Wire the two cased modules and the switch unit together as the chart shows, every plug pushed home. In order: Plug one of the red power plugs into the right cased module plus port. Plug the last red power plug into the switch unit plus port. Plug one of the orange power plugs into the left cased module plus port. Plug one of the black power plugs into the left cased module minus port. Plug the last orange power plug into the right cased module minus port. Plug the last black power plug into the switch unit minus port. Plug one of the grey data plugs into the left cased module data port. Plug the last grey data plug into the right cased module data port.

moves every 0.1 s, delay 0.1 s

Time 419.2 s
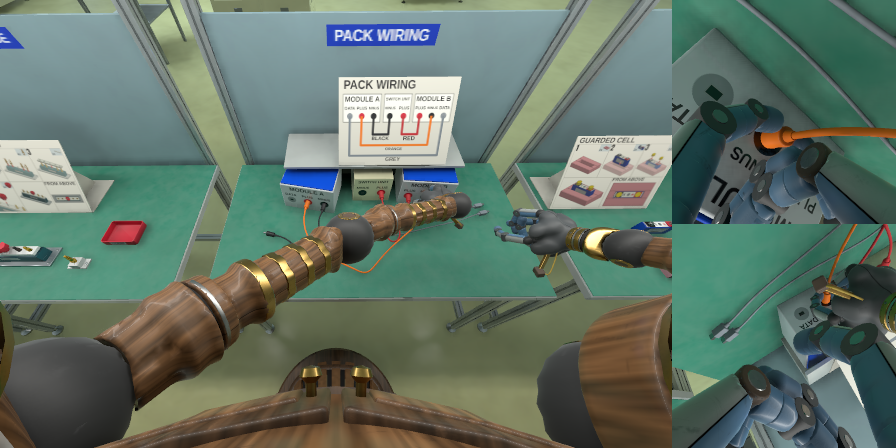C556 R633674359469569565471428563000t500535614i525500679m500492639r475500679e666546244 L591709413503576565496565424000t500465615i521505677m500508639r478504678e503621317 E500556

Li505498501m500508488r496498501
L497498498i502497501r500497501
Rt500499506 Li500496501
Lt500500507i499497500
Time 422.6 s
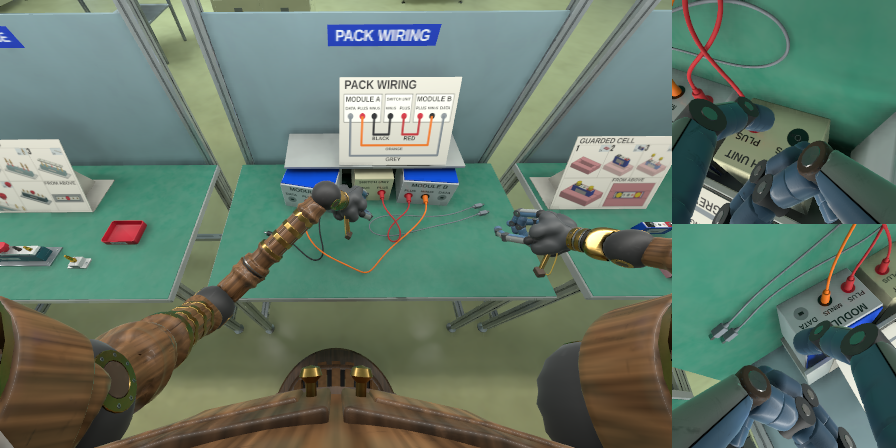C556 R633673359469569565471428563000t500535614i525500679m500492639r475500679e667546245 L518694394543579544440561448000t500465614i525500679m500508639r475500679e418668293 E500556

L445501493498517502500
L446501494498517502500t500501506
L446502494498517502500e467490498
L446503494498517501500e466487499
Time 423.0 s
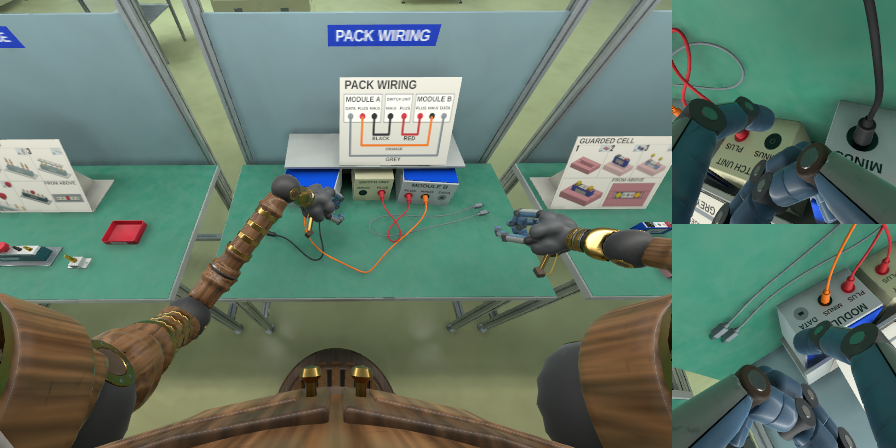C556 R633674359469569565471428563000t500535615i525500679m500492639r475500679e667546245 L495695391551580531428559465000t500465615i525500679m500508640r475500679e404667287 E500556

Rt500499506 L445503494498517501500e467486501
L445503493498517502500t500500507
L445504494498517502500
L446504495498517501500
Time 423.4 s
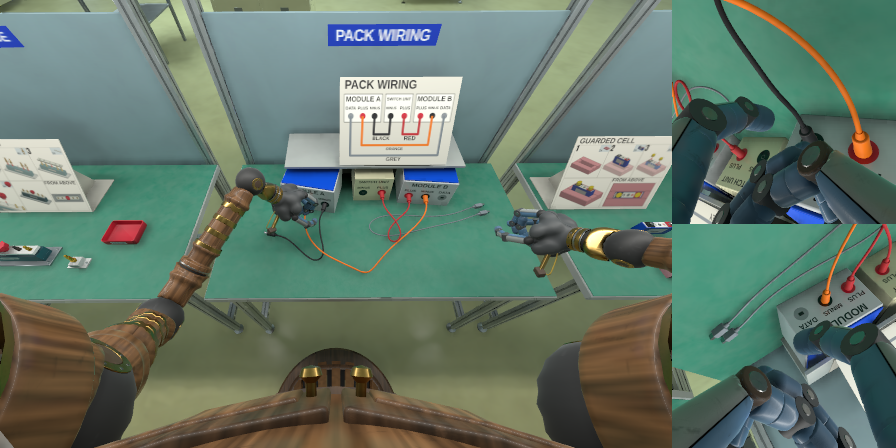C556 R634673359469569565471428563000t500535614i525500679m500492639r475500679e668546245 L470697387555582514419557486000t500465614i525500679m500508639r475500679e388661285 E500556

Rt500500507 L446505495498517501500
L448507494498517501500e475479509
L449508494498516502500t500501506e476479510
L453508495498515502500e481481510
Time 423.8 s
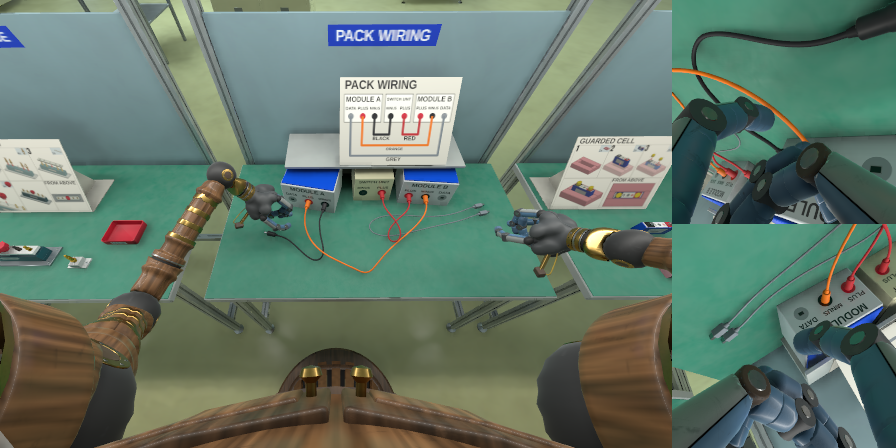C556 R634673359469569565471428563000t500535614i525500679m500492639r475500679e668546245 L447700384555583499417555505000t500465615i525500679m500508640r475500679e377653286 E500556

L459509496499513501500e486484510
Rt500499506 L467511497499510501500
L476513497499507501500t500500507
L486510498500504501500
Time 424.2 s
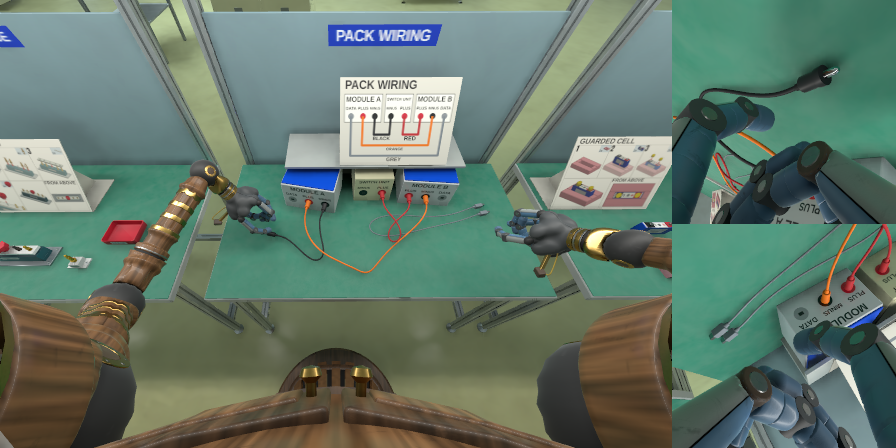C556 R634673359469569565471428563000t500535615i525500679m500492640r475500679e668546245 L434704383554584489418555517000t500465614i525500679m500508639r475500679e373649288 E500556

L494504498
Rt500500507
hold
Lt500501506
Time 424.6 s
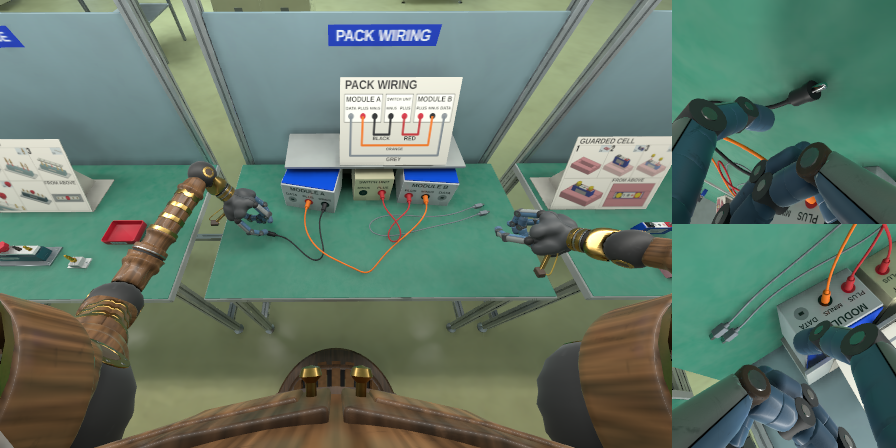C556 R634673359469569565471428563000t500535614i525500679m500492639r475500679e668546245 L431706383553584488418554519000t500465615i525500679m500508640r475500679e372648289 E500556

L499500499
hold
Rt500499506 L500501500
L501501500t500500507
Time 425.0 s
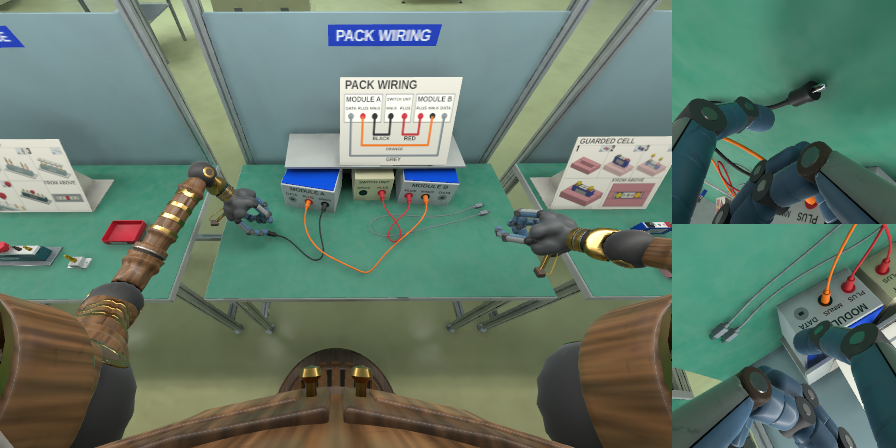C556 R634673359469569565471428563000t500535615i525500679m500492640r475500679e668546245 L431707383553584488418554519000t500465614i525500679m500508639r475500679e373648289 E500556

hold
hold
R498499499t500500507 L498511499500501500500
L498522499
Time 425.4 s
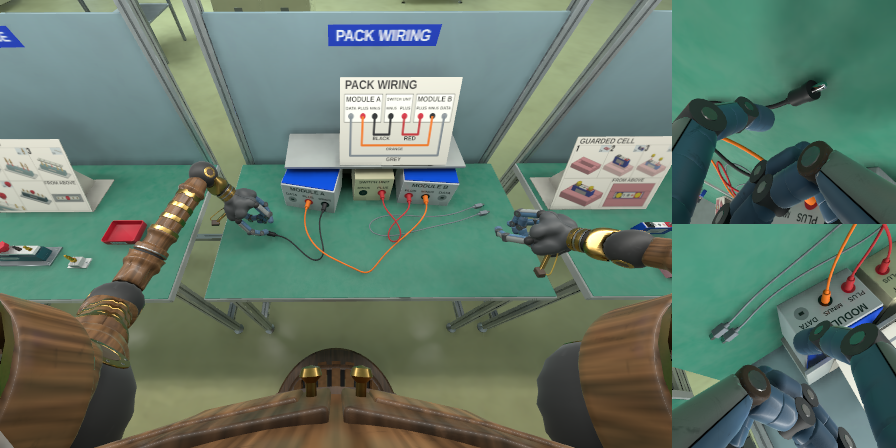C556 R634674359469569565471428563000t500535614i525500679m500492639r475500679e668546245 L431707383553584488418554519000t500465615i525500679m500508639r475500679e373649289 E500556

L499525499500501500500t500501506
L498522499
L498517499
R499498499t500499506 L499512499
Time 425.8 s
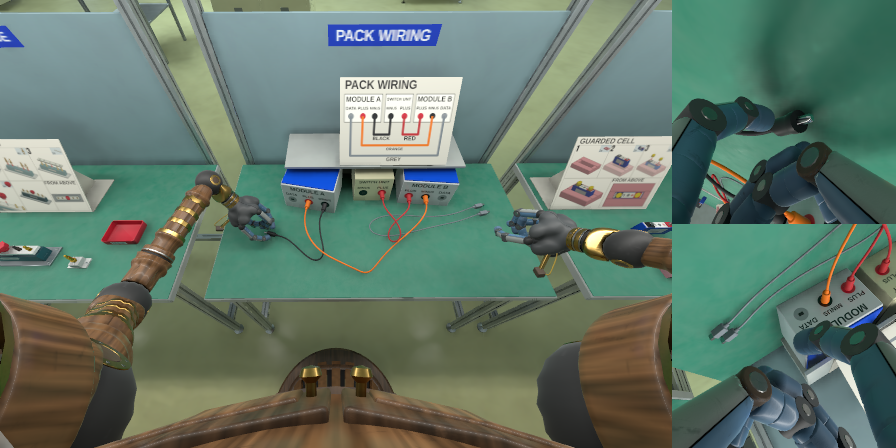C556 R634674359469569565471428563000t500535615i525500679m500492640r475500679e668546245 L431719383553584487418554520000t500465614i525500679m500508639r475500679e376651289 E500556

L499506499t500500507
L499502499
hold
Rt500500507 Lr499502500
Li492501500r508502500
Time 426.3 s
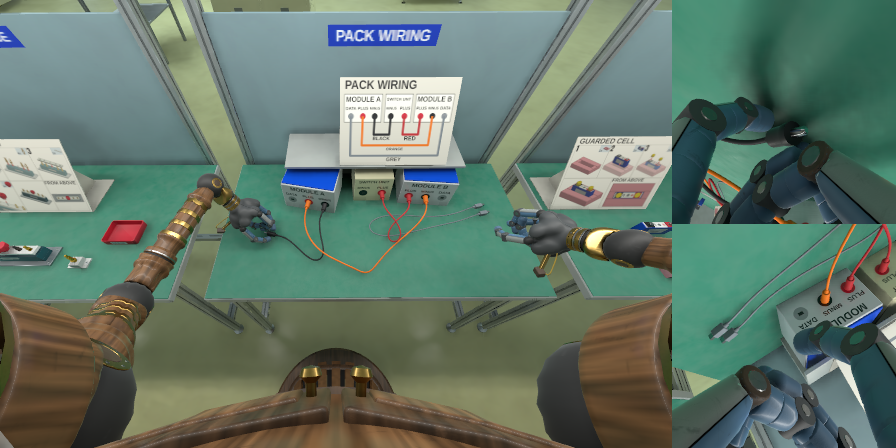C556 R634673360469569565471428563000t500535614i525500679m500492639r475500679e668546245 L431720383553584487418554520000t500465614i525499679m500508639r476499679e377651290 E500556

R499499499 Lt500501506
Li494501500
Li500501501r500502501
Rt500499506 Li504502502r495502502
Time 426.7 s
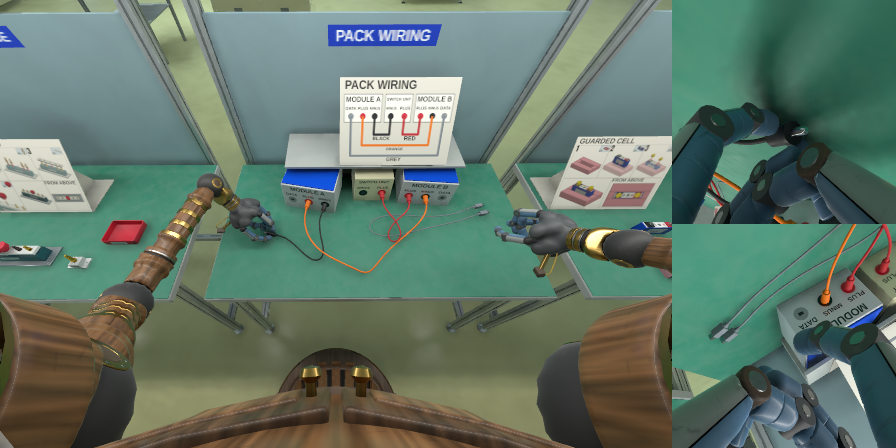C556 R634673360469569565471428563000t500535615i525500679m500492640r475500679e668546245 L431720383553584487418554520000t500465615i519499679m500508640r482499679e377651290 E500556

Lt500500507i505502503r493502503
Li507502503r492502503
hold
Rt500500507
hold
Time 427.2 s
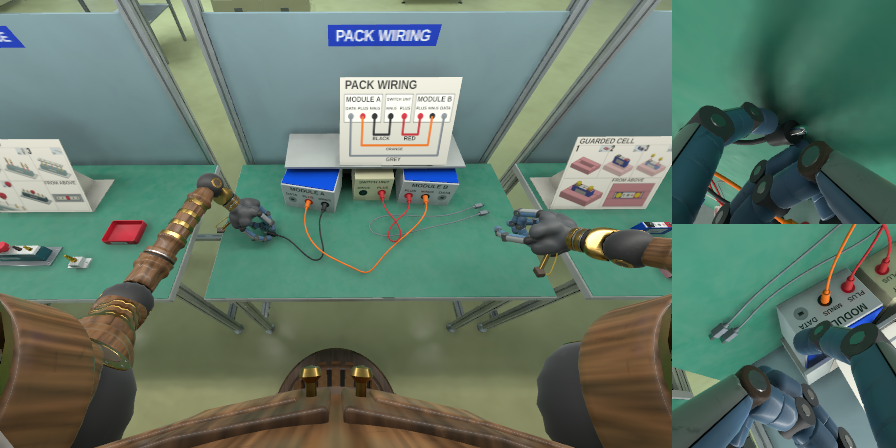C556 R634673360469569565471428563000t500535614i525500679m500492639r475500679e668546245 L431720383553584487418554520000t500465614i521499680m500508639r479499680e376651290 E500556

hold
hold
L499500498
Rt500499506
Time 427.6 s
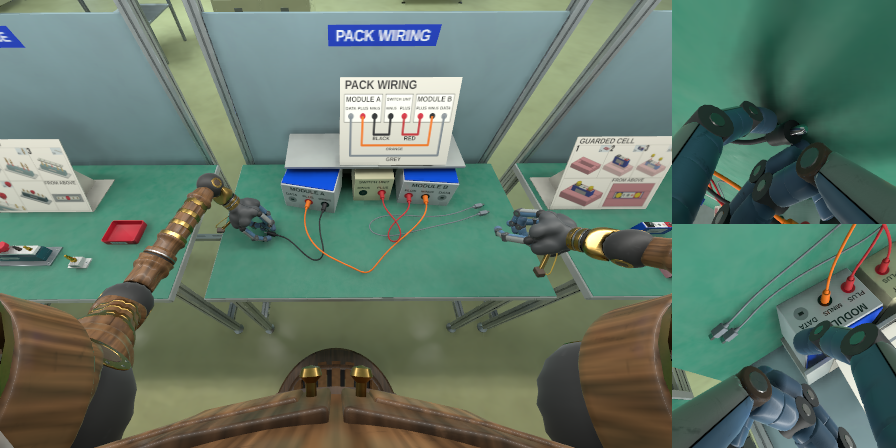C556 R634673360469569565471428563000t500535615i525500679m500492640r475500679e668546245 L431720383553584487418554520000t500465615i522499680m500508640r478499681e376651290 E500556

L500501499
hold
Li502502501r498502501
Rt500500507 Li491500499r509500499
Li488500496r512500496
Lt500501506
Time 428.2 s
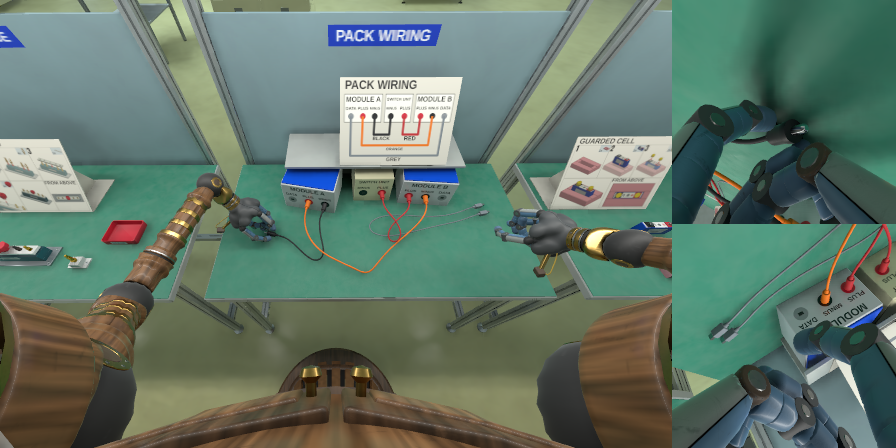C556 R634673360469569565471428563000t500535614i525500679m500492639r475500679e668546245 L431720383553584487418554520000t500465615i521499681m500508640r479499681e376651290 E500556

Li496502498r504502498
hold
Rt500499506 Lr503503499
Lt500500507i497502499
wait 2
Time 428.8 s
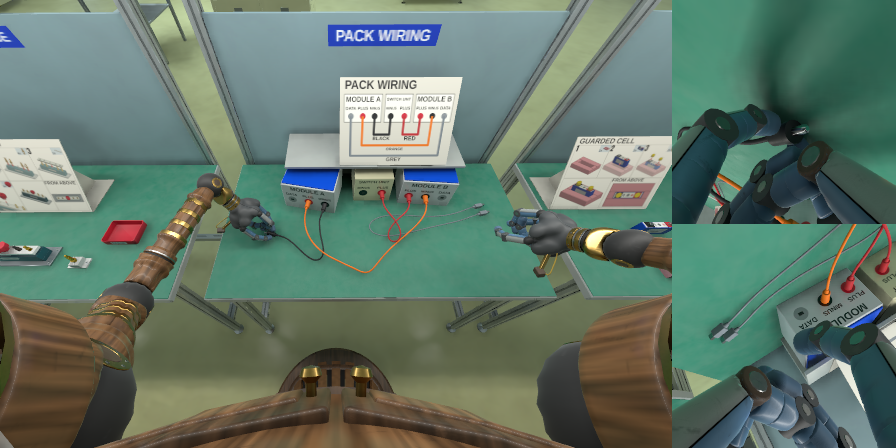C556 R634673360469569565471428563000t500535614i525500679m500492639r475500679e668546245 L431720383553584487418554520000t500465614i518500680m500508639r482500680e376651290 E500556

Rt500500507
hold
hold
hold
Lt500501505i508500500r492500500
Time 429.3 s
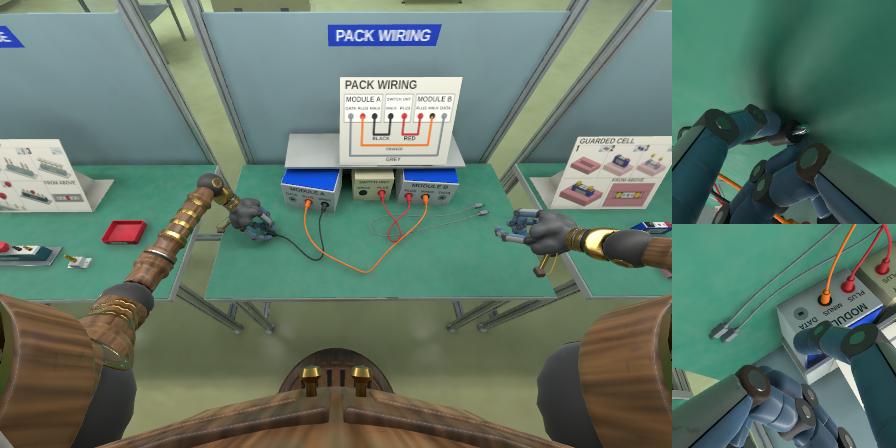C556 R634673360469569565471428563000t500535615i525500679m500492639r475500679e668546245 L431720383553584487418554520000t500465615i518500680m500508640r482500680e376651290 E500556

Rt500499506 Lt500501506
Lt500501507i508500500r492500500
Li509500501r491500501
Li507501502r492501502
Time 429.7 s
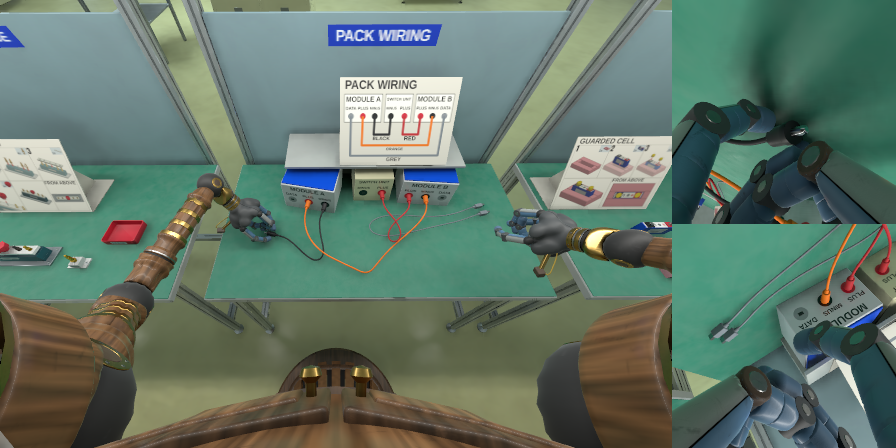C556 R634673359469569565471428563000t500535615i525500679m500492640r475500679e668546245 L431720383553584487418554520000t500465614i524499680m500508639r476499680e377651289 E500556

Rt500500507 Li505501503r495501503
hold
hold
Lt500501505i491501499r509501499
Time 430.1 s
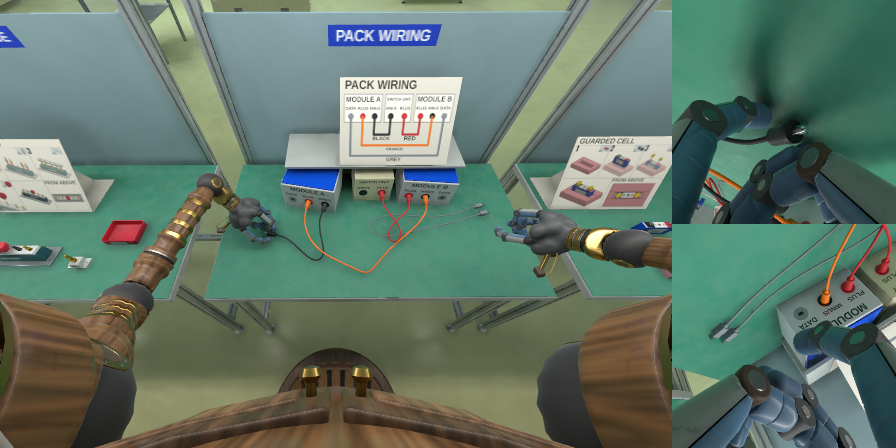C556 R634673360469569565471428563000t500535614i525500679m500492639r475500679e668546245 L431720383553584487418554520000t500465615i527499681m500508640r472499681e376651290 E500556

Li491502499r508502499
Rt500499506 Lt500500506r509503499
Lt500500507i492503498r508503498
L499499499i496503498r505504498e497496503
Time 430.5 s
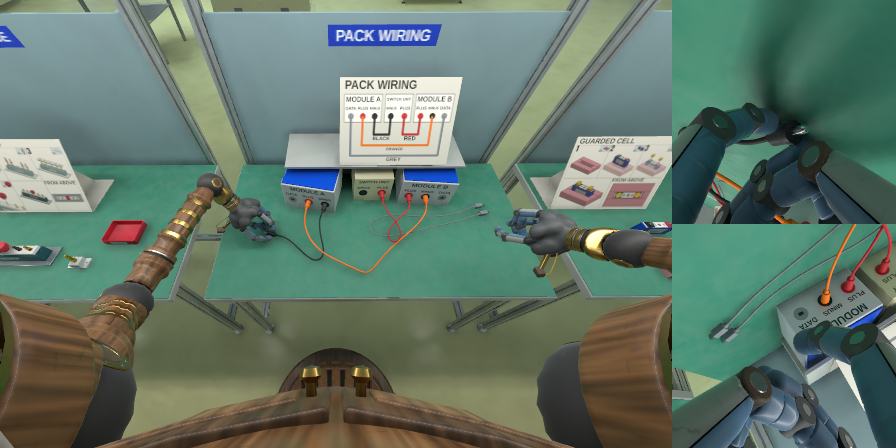C556 R634673360469569565471428563000t500535615i525500679m500492640r475500679e668546245 L431720383553584487418554520000t500465614i519500681m500508639r481499681e376651290 E500556

L499491499i500503499r500504499
Rt500500507 L499482499
L499477499i508496501r492496501
L499476499t500501506i509495501r492494501
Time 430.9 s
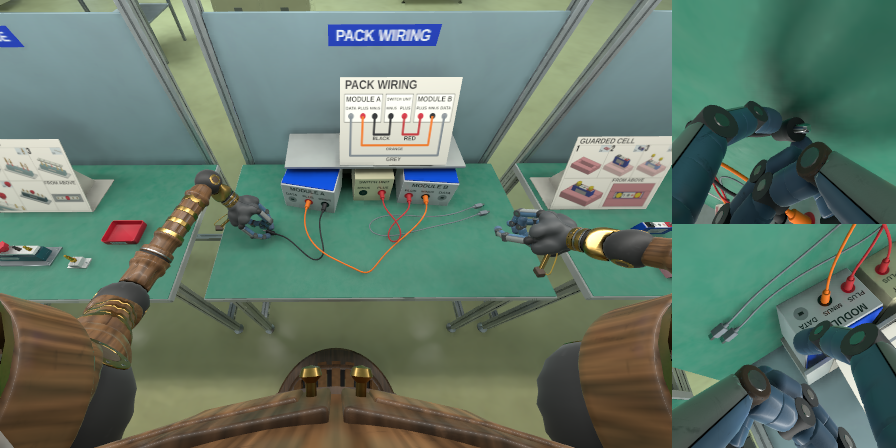C556 R634673359469569565471428563000t500535614i525500679m500492639r475500679e668546245 L431715383552584487418554520000t500465615i519502680m500508640r481503680e375650289 E500556

L499480499i506497500r495496500
L499485499i501500499r499500499
Rt500499506 L500491499
Lt500500507i499501499
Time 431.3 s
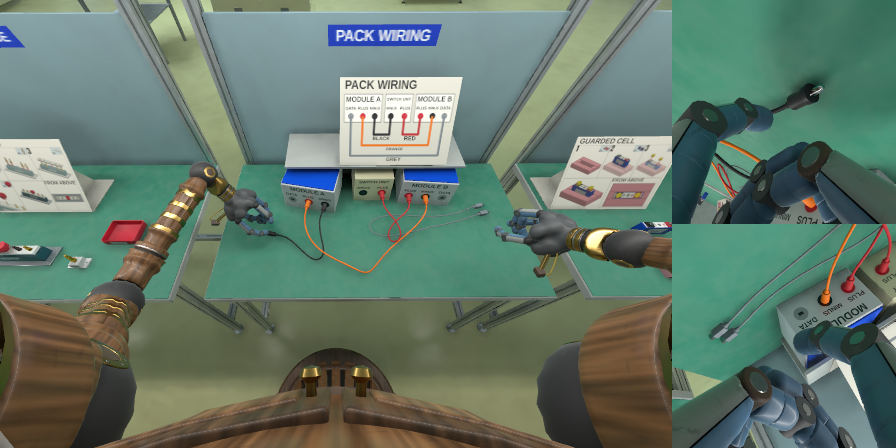C556 R634673359469569565471428563000t500535615i525500679m500492640r475500679e668546245 L431707383552584487418554520000t500466614i525499680m500508639r475499680e373648290 E500556

Lr500501499
hold
Rt500500507 L499502499
L498511499500498500500
L499521499500497500500t500501506
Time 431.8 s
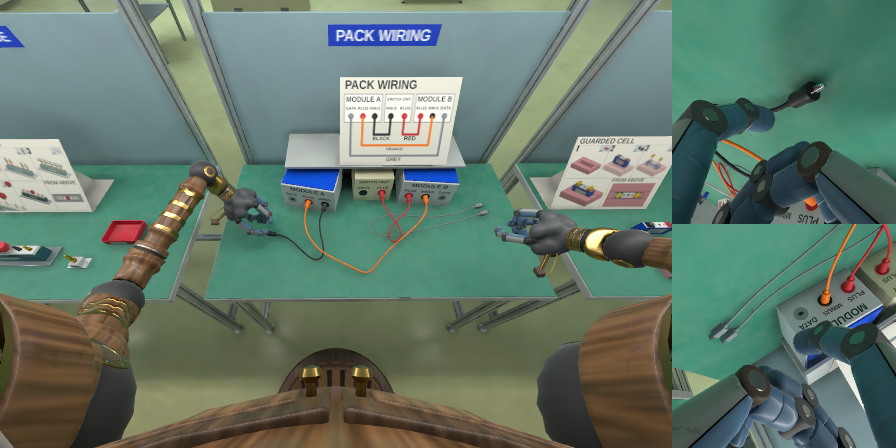C556 R634673359469569565471428563000t500535614i525500679m500492639r475500679e668546245 L431707383552584487418554520000t500465615i524499679m500508640r476500679e373648290 E500556

L499524499500497500500
L499522499501498500500e504504499
Rt500499506 L499518499
L499513499t500500507
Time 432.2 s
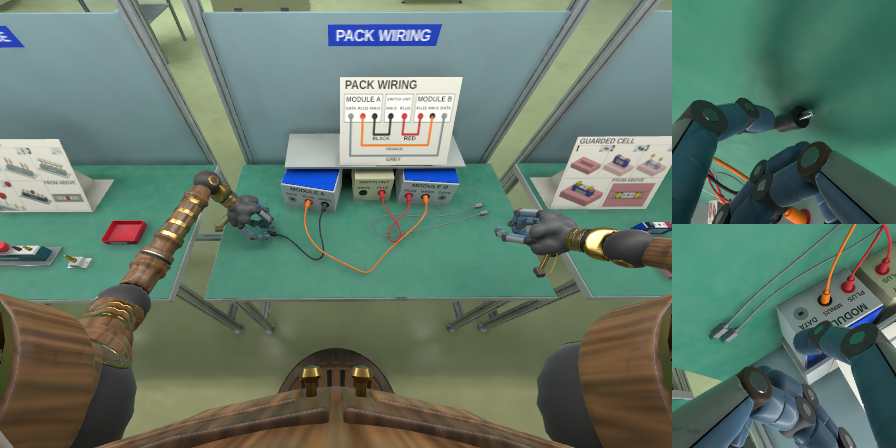C556 R634673359469569565471428563000t500535615i525500679m500492640r475500679e668546245 L431717383553584489418554517000t500465614i524499679m500508639r476500679e375651288 E500556

L499507499
hold
Rt500500507 Li501502500r499501501
Li502503500r498502501
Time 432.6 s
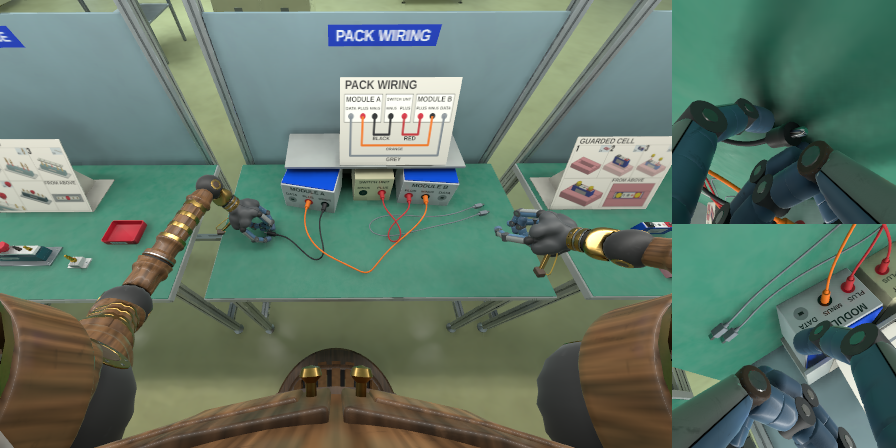C556 R634673359469569565471428563000t500535614i525500679m500492639r475500679e668546245 L431720383553584489418554517000t500465614i524499679m500508639r476499679e376652288 E500556

Lt500501506i492503500r508502500
Li492502500
hold
Rt500499506 Li500502501r501502501
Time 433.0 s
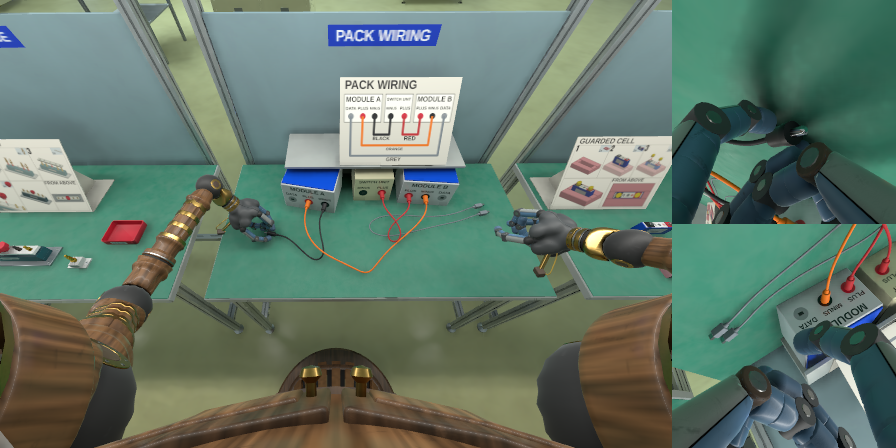C556 R634673360469569565471428563000t500535615i525500679m500492640r475500679e668546245 L431720383553584490418554517000t500465615i520499679m500508640r480499679e376652288 E500556

Lt500500507i504503502r497502502
Li505503502r495503502
Li506503503r494503503
Rt500500507
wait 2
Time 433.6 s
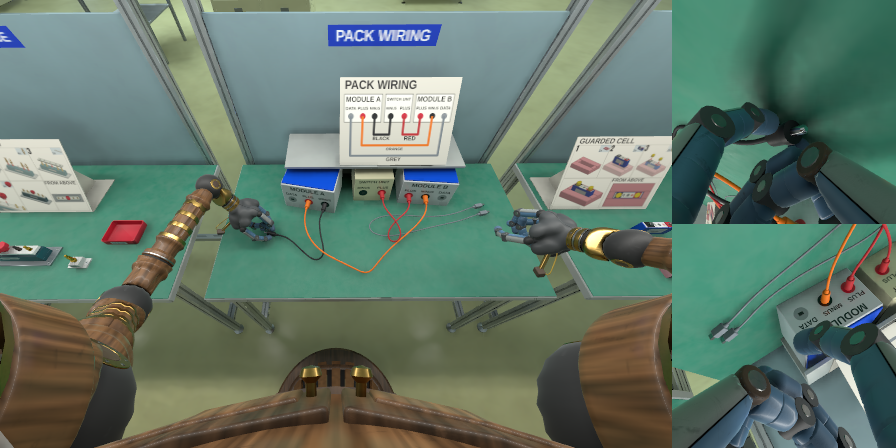C556 R634673360469569565471428563000t500535614i525500679m500492639r475500679e668546245 L431720384553584490418554517000t500465615i520500680m500508640r481500680e376652288 E500556

hold
L500501499
Rt500499506 L500500499
hold
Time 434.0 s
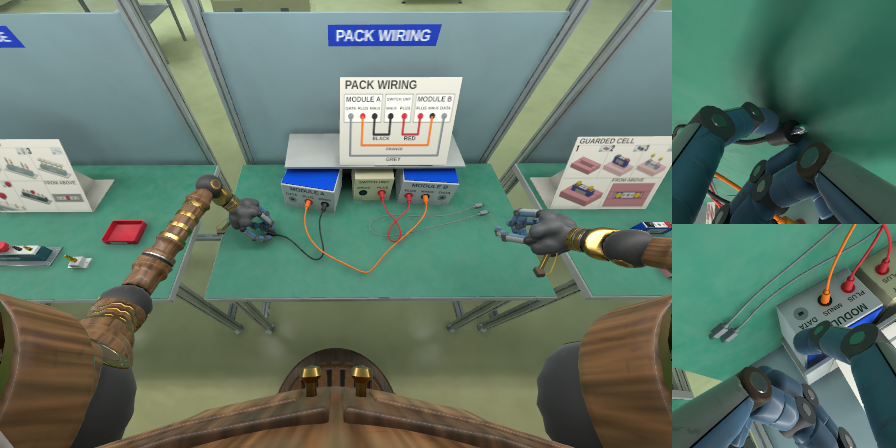C556 R634673360469569565471428563000t500535615i525500679m500492640r475500679e668546245 L431720384553584490418554517000t500465615i520500680m500508640r480500680e376652288 E500556

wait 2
Rt500500507 Li492500499r509500498
Li487500494r514499493
Lt500501506i487500495r514500494
Li491502496r510500495
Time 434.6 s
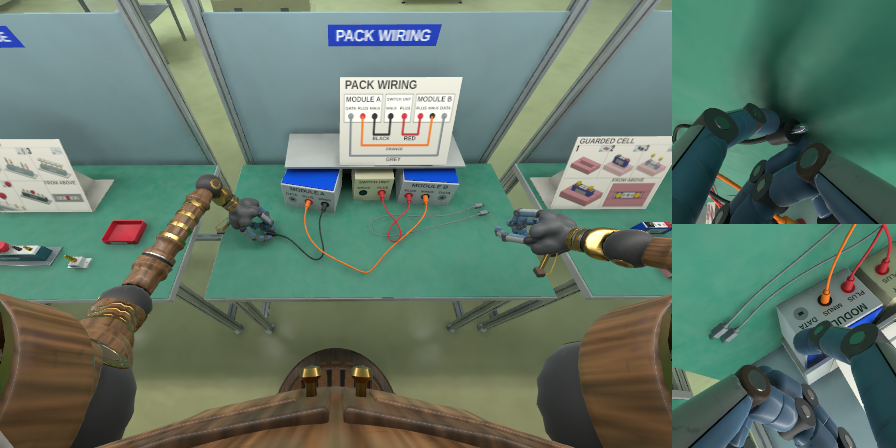C556 R634673360469569565471428563000t500535614i525500679m500492639r475500679e668546245 L431720383553584490417554517000t500465615i518499681m500508640r483500680e376652288 E500556

hold
Rt500499506
Lt500500507
Li492502496
Li492503496
Rt500500507 Li493503496
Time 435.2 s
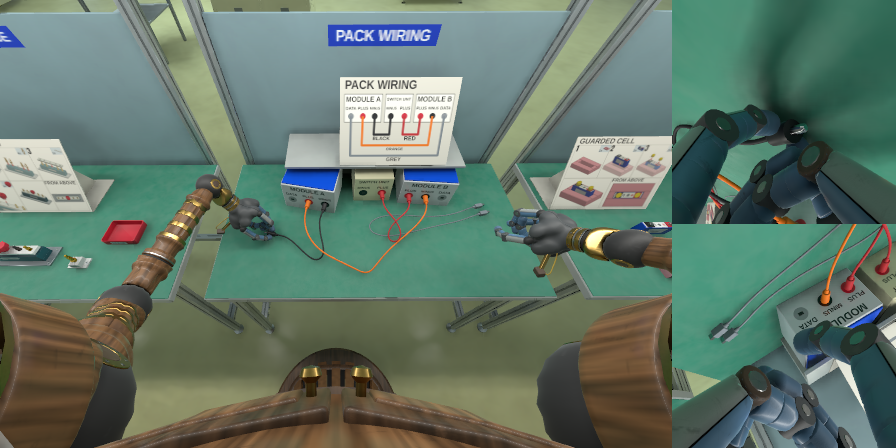C556 R634673360469569565471428563000t500535614i525500679m500492639r475500679e668546245 L431720383553584489417554517000t500465614i518499681m500508639r483500680e376652288 E500556

hold
hold
R486500498501499499500 L499489499497499501500
R472501497503497498500 L499477498494499503500
